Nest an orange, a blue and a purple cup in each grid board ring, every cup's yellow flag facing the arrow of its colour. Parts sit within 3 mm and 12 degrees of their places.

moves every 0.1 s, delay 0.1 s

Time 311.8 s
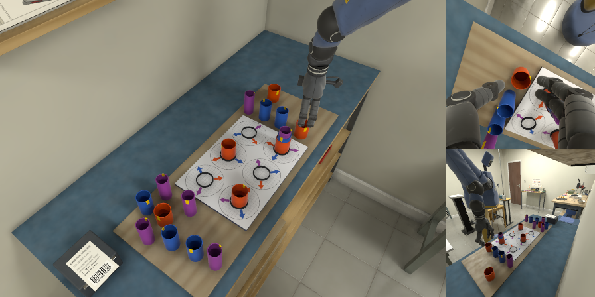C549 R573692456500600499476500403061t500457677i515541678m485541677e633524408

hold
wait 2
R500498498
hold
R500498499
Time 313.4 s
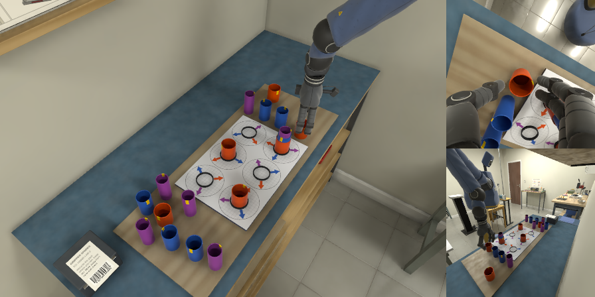C549 R572702456500600500476500403061t500457677i515541678m485541677e631530413

R501499498
R501498499
hold
Rt500505500i500496501m500497501
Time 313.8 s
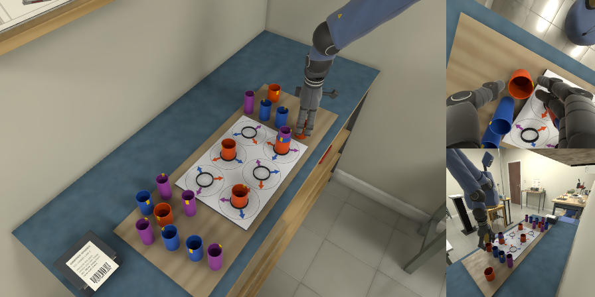C549 R572703456500600500476500403061t500457677i515541678m485541677e630531413

Rt500512500i500489501m500489501
Rt500512499i500488500m500488500
Rt500501500i500499500m500498500
Rt500503499i500497499m500498499
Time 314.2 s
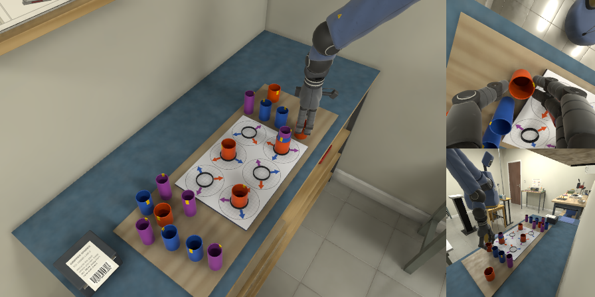C549 R572703456500600500476500403043t500466677i515533679m485532678e630531413

Rt500507498i500495498m500497499
R501497499t500511497i500492498m500493498
R501491499t500509498
R500483499i500493499
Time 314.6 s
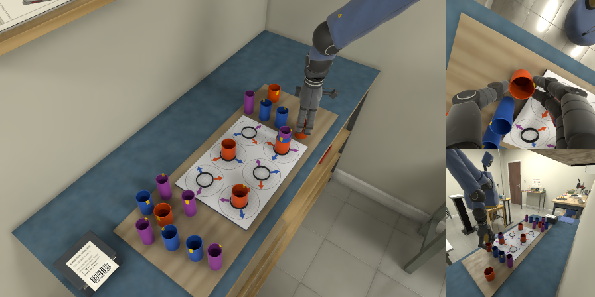C549 R572703456500600500476500403042t500468676i515532678m485532678e630531413

R500472499
R498464499m500494499
R493457498500499500500
R486456499500497500500
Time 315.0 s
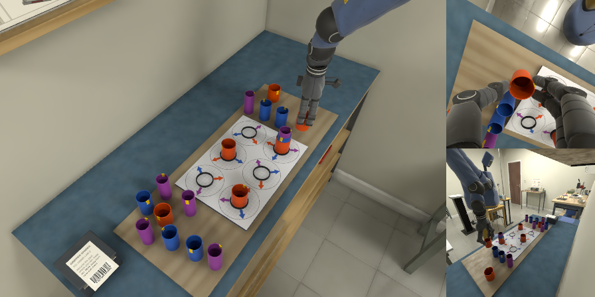C549 R571690456500600501476501403041t500468676i515532678m485532677e633524408

R473463499499496500500
R462474499499495500500
R455490500500495500500
R452502500500495500500e463515513
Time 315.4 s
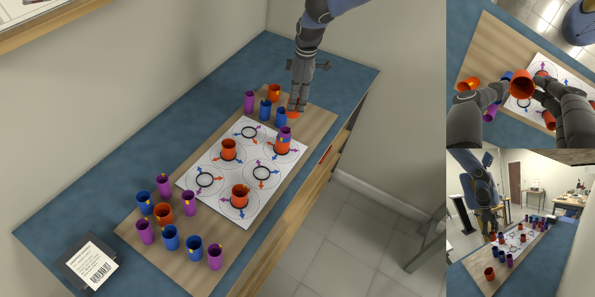C549 R558676456500600500482500402041t500468676i515532678m485532678e630517403

R452510499500495501500e464520516
R454514498500495502500e469524518
R458519498500495504500e475528519
R463524499500495505500
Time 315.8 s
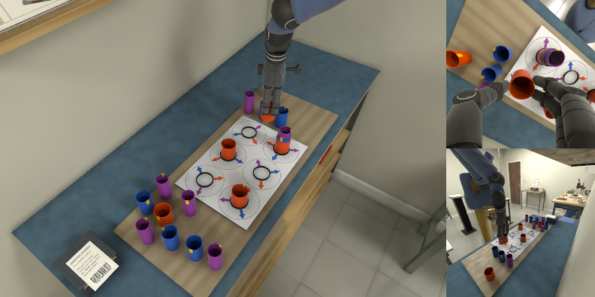C549 R537682457499600500490500401041t500468676i515532678m485532678e615524409

R473526499501495506500
R484525499501496506500
R492520499501496505500
R498514499501496504500
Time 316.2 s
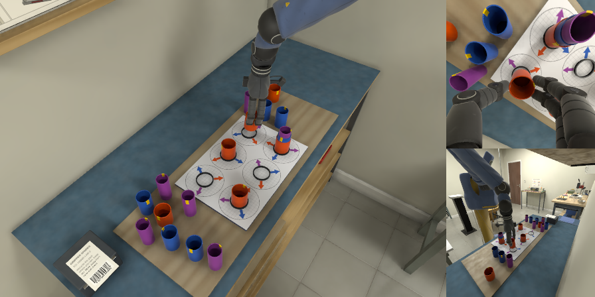C549 R526693457492600500497500400041t500468676i515532678m485532678e610535416

R501507498500498503500
hold
hold
hold
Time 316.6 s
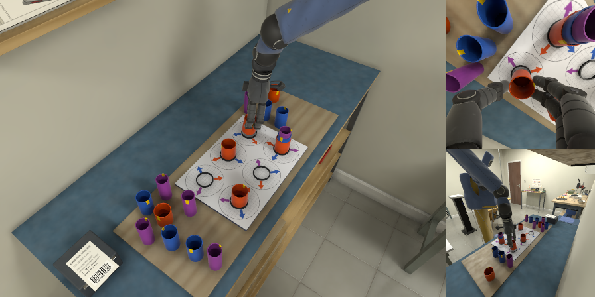C549 R525697457489599500499500400041t500468676i515532678m485532678e611538418

hold
hold
R502498500
hold
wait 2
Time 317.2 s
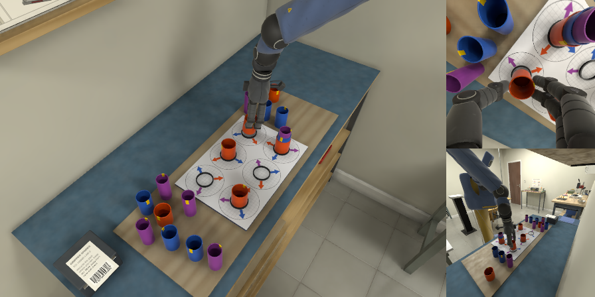C549 R525697457489599500499500400041t500468676i515532678m485532678e611537418

R501502499
R501506500500500501500
R501505500
R502502500
R504500499
